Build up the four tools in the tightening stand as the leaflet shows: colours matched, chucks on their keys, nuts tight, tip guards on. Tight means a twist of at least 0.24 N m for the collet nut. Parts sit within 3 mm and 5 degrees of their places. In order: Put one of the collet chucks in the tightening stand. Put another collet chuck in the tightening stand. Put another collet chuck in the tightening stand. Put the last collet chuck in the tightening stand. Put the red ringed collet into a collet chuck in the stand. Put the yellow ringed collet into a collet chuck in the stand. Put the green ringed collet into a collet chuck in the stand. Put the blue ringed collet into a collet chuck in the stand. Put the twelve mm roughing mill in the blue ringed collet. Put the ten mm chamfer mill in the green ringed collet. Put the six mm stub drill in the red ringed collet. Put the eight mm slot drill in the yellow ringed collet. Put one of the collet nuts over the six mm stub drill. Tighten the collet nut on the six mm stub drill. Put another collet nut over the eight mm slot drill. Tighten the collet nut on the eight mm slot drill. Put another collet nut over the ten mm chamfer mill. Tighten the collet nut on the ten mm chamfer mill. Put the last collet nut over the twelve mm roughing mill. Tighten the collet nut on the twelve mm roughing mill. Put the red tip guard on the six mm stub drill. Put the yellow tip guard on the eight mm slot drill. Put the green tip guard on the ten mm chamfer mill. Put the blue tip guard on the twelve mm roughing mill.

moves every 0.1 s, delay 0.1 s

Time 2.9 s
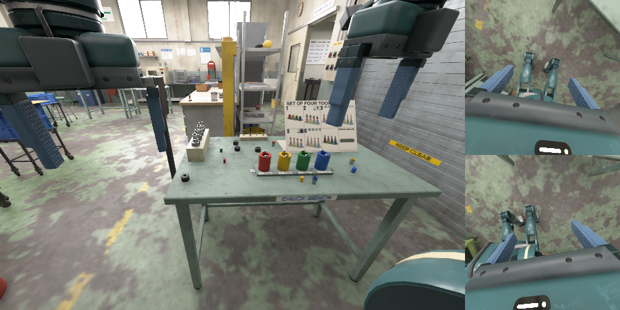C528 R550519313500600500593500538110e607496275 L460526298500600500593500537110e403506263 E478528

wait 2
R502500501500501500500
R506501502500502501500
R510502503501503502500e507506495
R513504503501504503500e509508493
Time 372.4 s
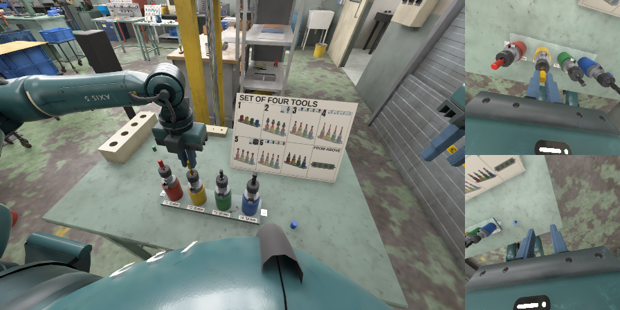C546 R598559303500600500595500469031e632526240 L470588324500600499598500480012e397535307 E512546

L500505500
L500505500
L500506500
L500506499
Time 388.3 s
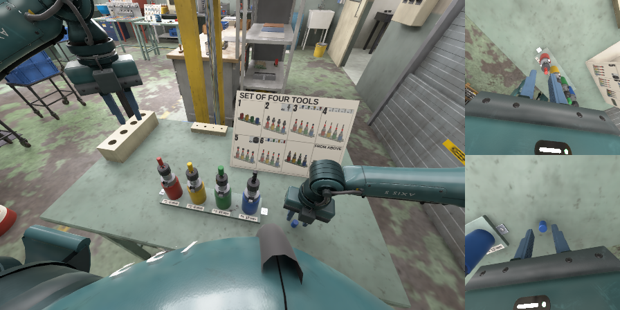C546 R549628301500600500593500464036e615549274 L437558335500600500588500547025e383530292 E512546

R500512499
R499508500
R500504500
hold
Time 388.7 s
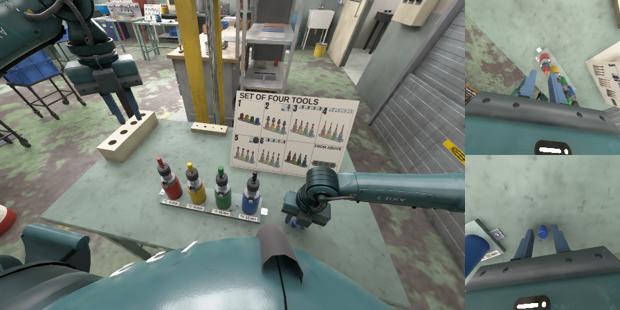C546 R549632301500600500593500464036e614551275 L437558335500600500588500547025e383531292 E512546

hold
R500500500500500500473
hold
hold
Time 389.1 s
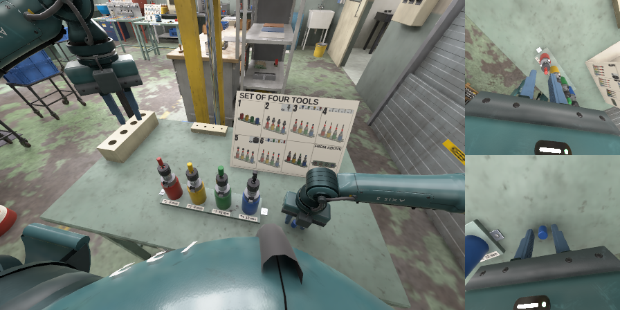C546 R549632301500600500593500464027e614551275 L437558335500600500588500547025e383531292 E512546

hold
hold
hold
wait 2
R500491500
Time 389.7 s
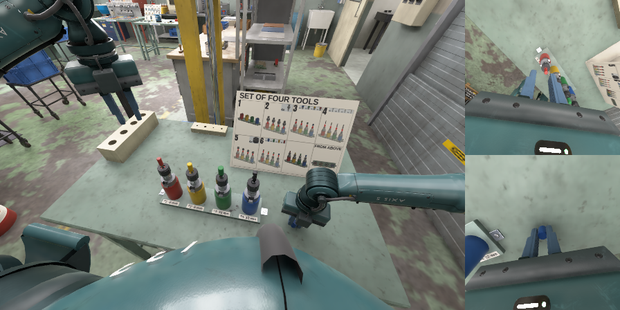C546 R549632301500600500593500464017e614551275 L437558335500600500588500547025e383531292 E512546

R499480500
R495469501
R491461503
R484454506
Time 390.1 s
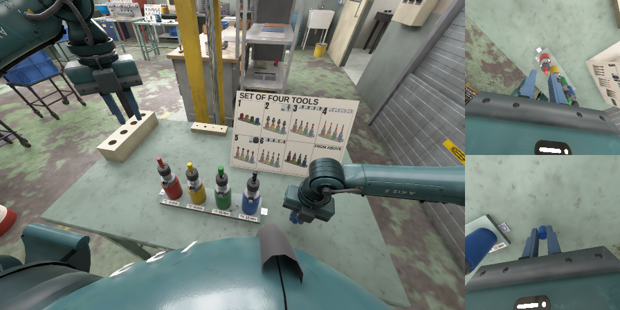C546 R547620302500600500593500464017e615546275 L437558335500600500588500547025e383531292 E512546

R478451509
R474452510
R472454511e477475520
R470455513e474475520
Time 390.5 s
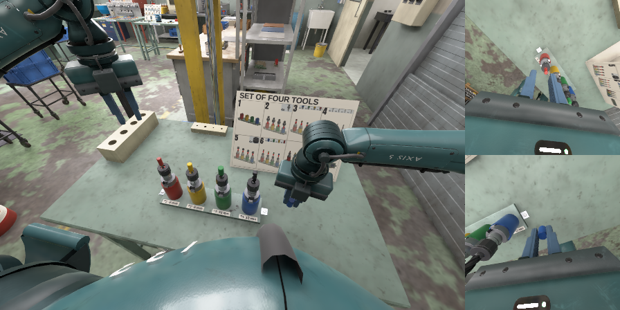C546 R535597307500600500593500464017e607537283 L437558335500600500588500547025e383531292 E512546

R468456514e472476519
R468458513e471478517
R470459513
R473465511
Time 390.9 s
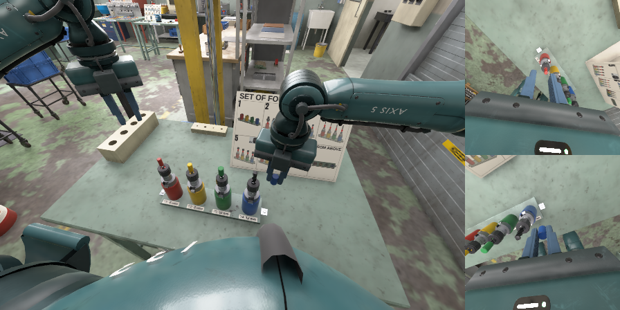C546 R523581312500600500593500464017e595526290 L437558335500600500588500547025e383531292 E512546

R477472509
R482486507
R487499505
R493506503
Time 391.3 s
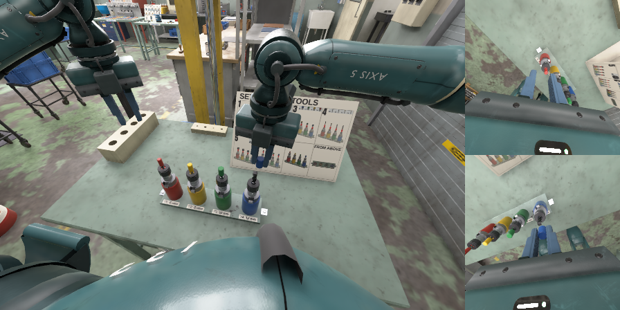C546 R514575315500600500593500464017e587523293 L437558335500600500588500547025e383531292 E512546

R498507501
hold
hold
hold
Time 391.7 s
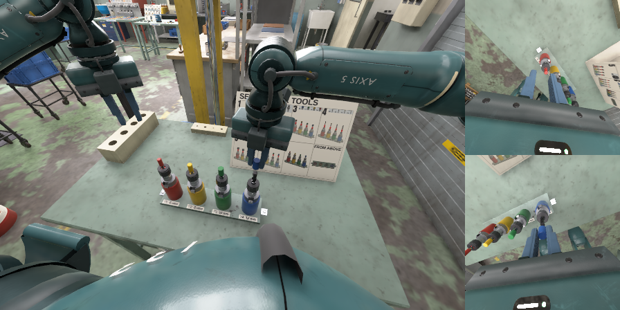C546 R514576315500600500593500464017e586524294 L437558335500600500588500547025e383531292 E512546

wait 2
R501501500
R501503501499500500500
R501505501
R500506500
R500506500
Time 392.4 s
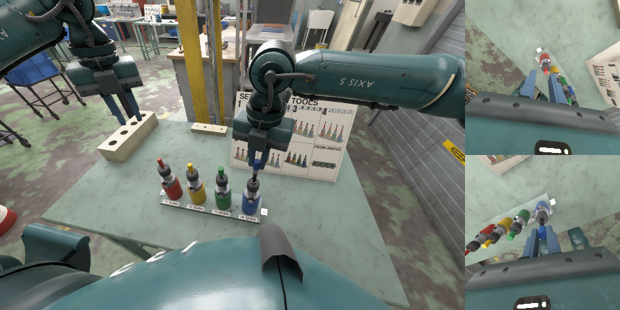C546 R515578315500600499593500464017e587525294 L437558335500600500588500547025e383531292 E512546

R500506500
R500506500
R500505500
R500505500
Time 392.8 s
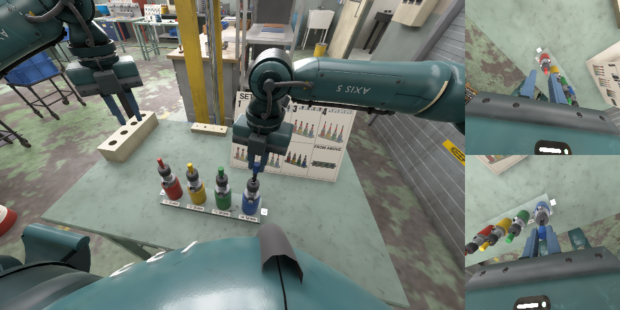C546 R515580315500600499593500464017e587526294 L437558335500600500588500547025e383531292 E512546

R500506500
R500506500
R501506500
R501506500
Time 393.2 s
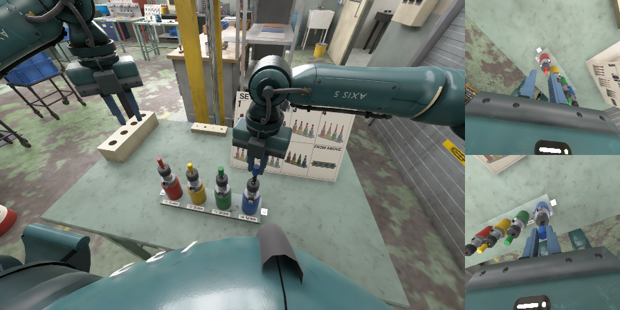C546 R515583315500600499593500464017e587527294 L437558335500600500588500547025e383531292 E512546

R500506500
R500506500
R500506500
R500506500
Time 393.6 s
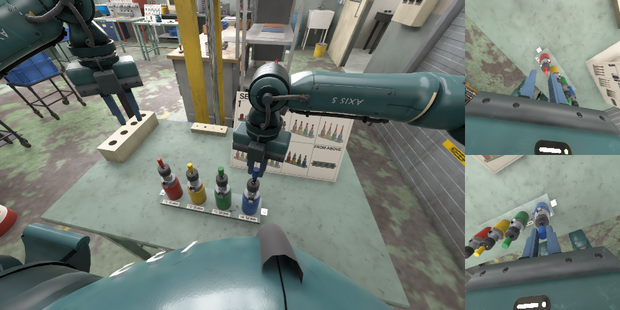C546 R515585315500600499593500464017e587529294 L437558335500600500588500547025e383531292 E512546

R500505500
R500504500
hold
hold
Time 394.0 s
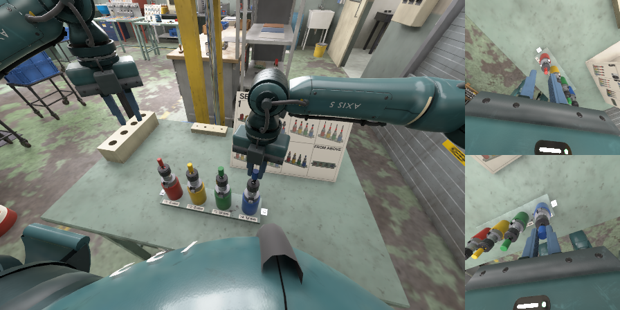C546 R515587315500600499593500464017e587530294 L437558335500600500588500547025e383531292 E512546

R500501499499500500515
R500501499499500500511
R500501500
hold
hold
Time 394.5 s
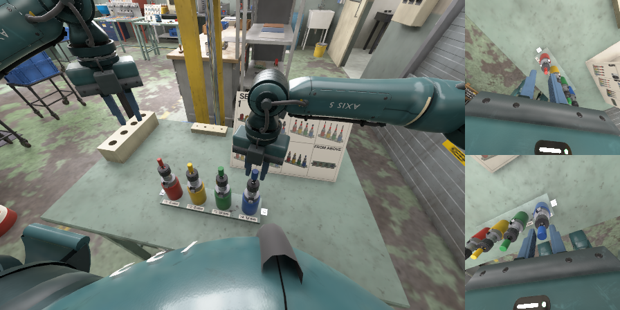C546 R515587315500600499593500464028e587530294 L437558335500600500588500547025e383531292 E512546

hold
R500492500 L500500500500500500540
R502483500500500500540 L500500500500500500540
R510474499500500500540 L500500500500500500540
R520469497500500500540 L500500500500500500540
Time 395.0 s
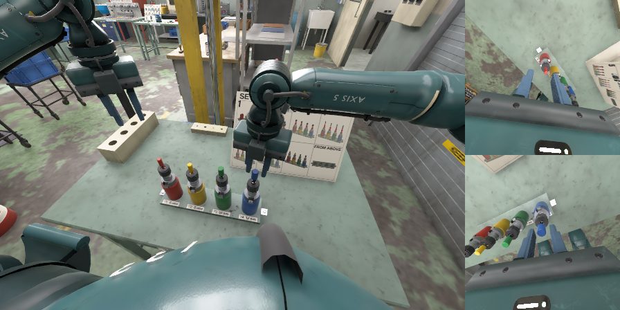C546 R516581315500600499593500464038e588527293 L437558335500600500588500547045e383531292 E512546

R534474495501501500540e530486481 L500500500500500500535
R547482493500500500533e540492475
R553488492500500500500e543498470
R553490491e541501468
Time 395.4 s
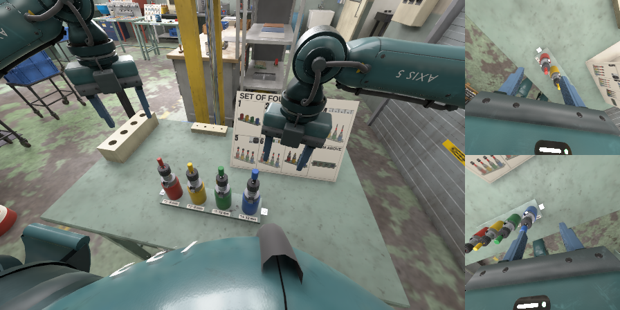C546 R534572312499600500593501464074e604523283 L437558335500600500588500547080e382531292 E512546

R552490491e537502466
R552488493
R552489493
R553489491
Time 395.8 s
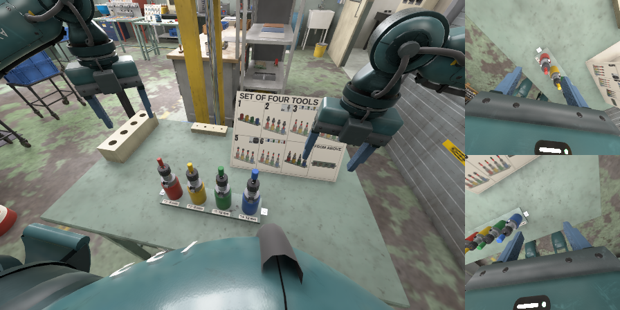C546 R557567309499600500593501464080e619524268 L437558335500600500588500547080e383531292 E512546

R553490491
R552491491
R550491491e517503463
R547491491
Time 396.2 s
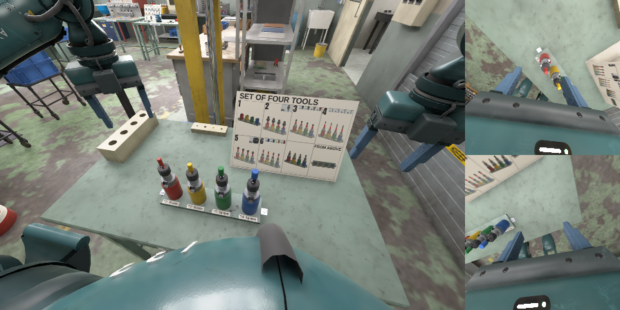C546 R579563305499600500593501464080e628527251 L437558335500600500588500547080e382531292 E512546

R540491493
R533492495
R525493496 L500500500
R519495497
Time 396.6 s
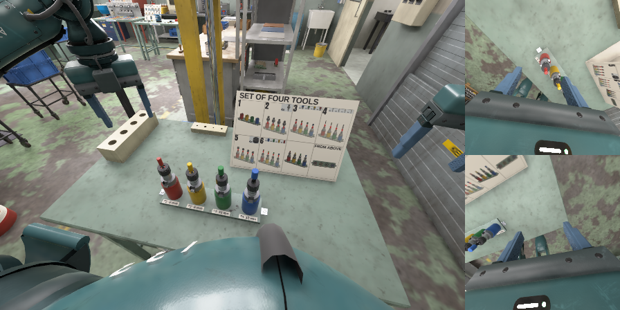C546 R594559302499600499593501464080e632528242 L437558335500600500588500547080e383531292 E512546

R513497498
R509498500
R504499500
hold
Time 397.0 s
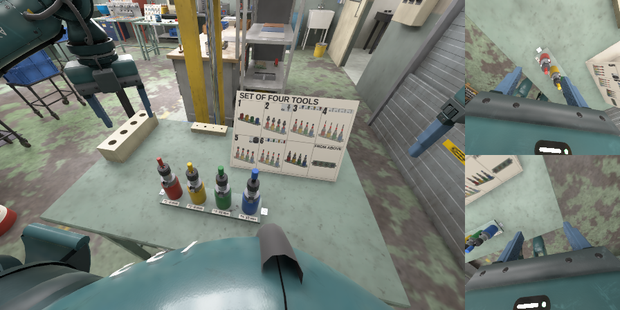C546 R598558302499600499593500464080e632529240 L437558335500600500588500547080e383531292 E512546

hold
R500500500
hold
hold
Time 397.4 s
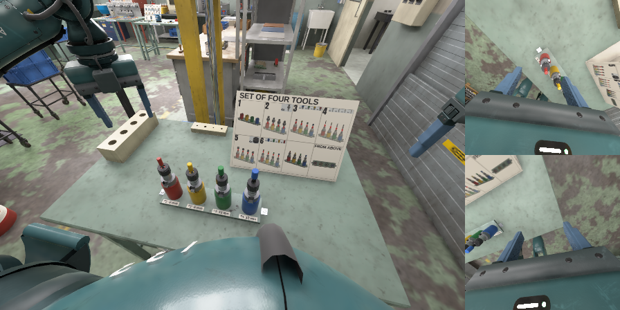C546 R598558302499600499593500464080e632529240 L437558335500600500588500547080e383531292 E512546

hold
hold
hold
hold
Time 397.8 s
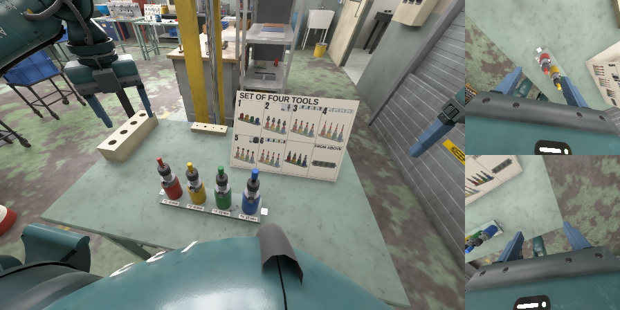C546 R598558302499600499593500463080e632528240 L437558335500600500588500547080e383531292 E512546

done
